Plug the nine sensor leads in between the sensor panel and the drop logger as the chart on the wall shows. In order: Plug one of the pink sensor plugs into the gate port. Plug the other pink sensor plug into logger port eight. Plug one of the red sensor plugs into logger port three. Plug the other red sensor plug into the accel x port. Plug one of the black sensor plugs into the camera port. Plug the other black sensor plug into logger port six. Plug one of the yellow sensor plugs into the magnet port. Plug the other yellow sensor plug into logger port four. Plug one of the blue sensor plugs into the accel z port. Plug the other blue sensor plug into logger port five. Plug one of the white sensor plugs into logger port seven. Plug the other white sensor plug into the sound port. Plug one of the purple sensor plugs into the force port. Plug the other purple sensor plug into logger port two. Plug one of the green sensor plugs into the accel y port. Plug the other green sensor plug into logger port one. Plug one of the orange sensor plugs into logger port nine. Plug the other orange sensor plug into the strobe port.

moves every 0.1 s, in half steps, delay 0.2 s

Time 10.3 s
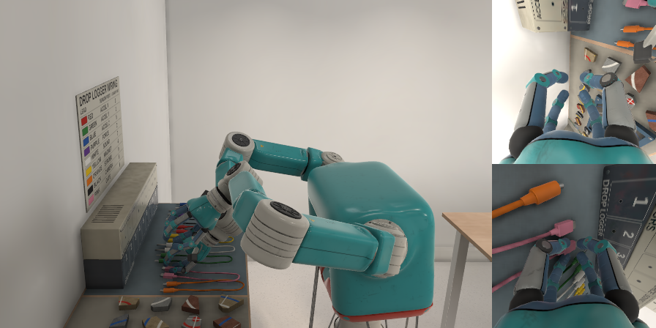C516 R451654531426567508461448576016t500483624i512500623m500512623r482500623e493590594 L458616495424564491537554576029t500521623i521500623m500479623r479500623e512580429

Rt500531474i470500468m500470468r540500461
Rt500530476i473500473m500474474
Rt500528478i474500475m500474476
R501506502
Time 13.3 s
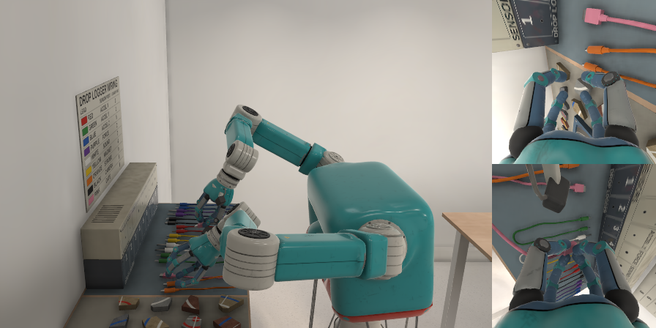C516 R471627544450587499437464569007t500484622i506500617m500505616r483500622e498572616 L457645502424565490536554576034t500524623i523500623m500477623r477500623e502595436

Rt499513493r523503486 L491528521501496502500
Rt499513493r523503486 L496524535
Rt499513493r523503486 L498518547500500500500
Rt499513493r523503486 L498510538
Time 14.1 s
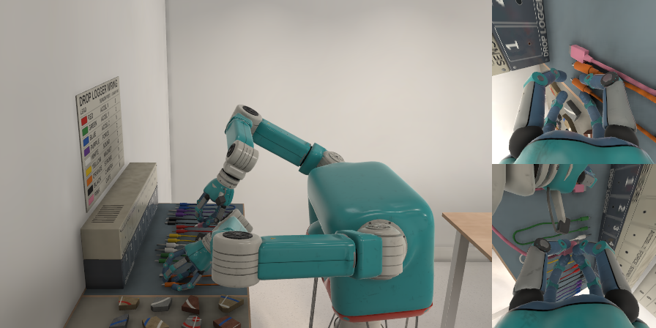C516 R471626544450587499438464569007t500484622i506500617m500505616r483500622e498572616 L453654512424564486532555577030t500520622i524500623m500476623r480500621e496603449

Rt499513493r523503485 Lt500507502r494500502
Rt499513493r523503485 L502504499t500507503r493500503
Rt499513493r523504486 L500500482t500508503
Rt499513493r523504485 L497500469t500508503r492500503
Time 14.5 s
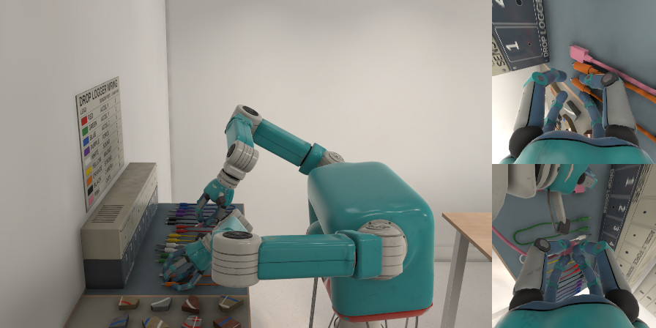C516 R471627544450587499438464569008t500484622i506500617m500505616r483500622e498572616 L453654512424564486532555577031t500520622i524500623m500476623r480500622e496603449

Rt499513493r523504485 L497508481t500507502
Rt499513493r523504485 L500514506t500499501i496500500m500504500r502500501
Rt499513493r523504485 L501518517t500489500i489500500m500511500r511500500
Rt499513493r523504485 L501518517t500490500i489500500m500512500r511500500
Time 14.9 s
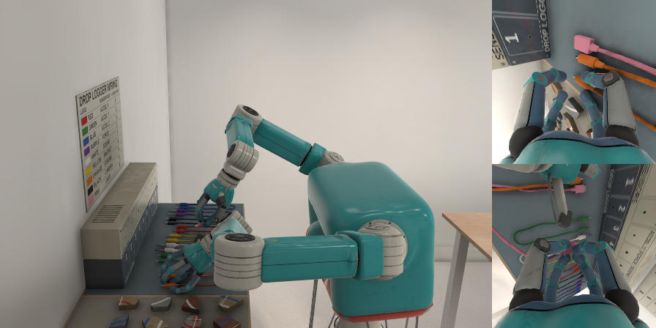C516 R471626544450586499438464569008t500484622i506500617m500505616r483500622e498572616 L453654510424564487532554578032t500521623i523500623m500477623r479500623e497603447

Rt499513493r523504485 L501514510t500494501i491500500r503500501
Rt499513493r523504485 Lt500488494i480500489m500520489r519500490
Rt499513493r523504485 Lt500474482i466500472m500534472r535500472
Rt499513493r523504485 Lt500467472i462500460m500537460r543500457
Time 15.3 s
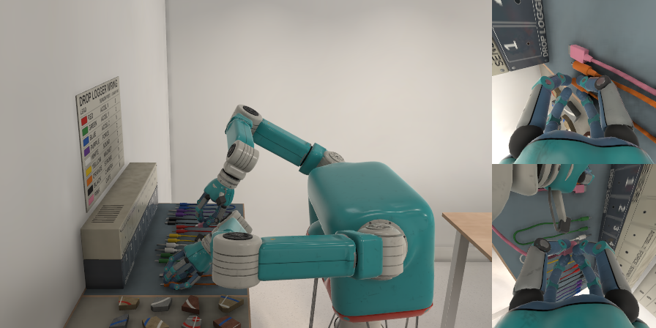C516 R471626544450586499438464569008t500484622i506500617m500505616r483500622e498572616 L453655512424564486532555577010t500513623i511500622m500490622r486500623e496603449

Rt499513493r523504485 Lt500469474i468500467m500531468r541500459
Rt499513493r523504485 Lt500469473r541500458
Rt499513493r523504485 Lt500469473
Rt499513493r523504485 Lt500470475i468500467m500530468r542500457
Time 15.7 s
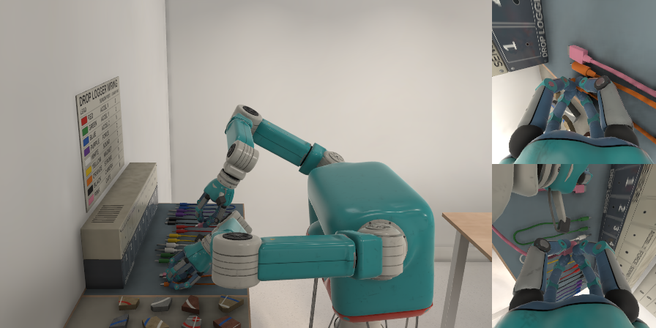C516 R471626544450587499438464569008t500484622i506500617m500505616r483500622e498572616 L453655512424564486532555577002t500512622i505500618m500496617r488500622e496603449

Rt499513493r523504485
Rt499513493r523504485
Rt499513493r523504485
Rt499513493r523504485
Rt499513493r523504485 Lt500471475
Rt499513493r523504485 L500508500t500479484i476500479m500522480r534500471
Rt499513493r523504485 L500506500t500497496i497500497m500501498r512500491
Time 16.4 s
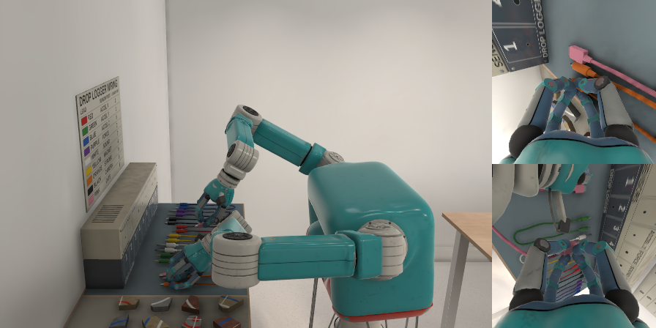C516 R471626544450587499438464569008t500484622i506500617m500505616r483500622e498572616 L453655512424564486532555577000t500510621i505500618m500496617r487500622e496603449

Rt499513493r523504485 L500502500t500511502i515500505m500483505r493500500
Rt499513493r523504485 L500500500t500513503i517500505m500481506r490500501
Rt499513493r523505485 L503498500t500512502m500484505r488500502
Rt499512493r523505485 L504498499t500511502r488500502
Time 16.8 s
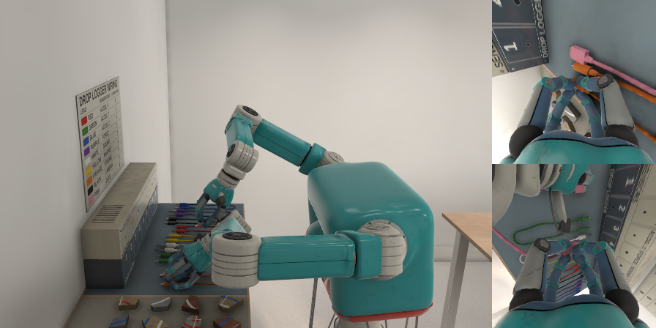C516 R471627544450587499437464569008t500484622i506500617m500505616r483500622e498572616 L452655512424564486532554577013t500516621i511500620m500490619r486500621e496603449

Rt499512493r523505485 Lr489500502
Rt499513493r523505485 Lt500509503r490500502
Rt499513493r523505485 Lr491500502
Rt499513493r523505485 Lt500506502i498500499m500502499r495500501
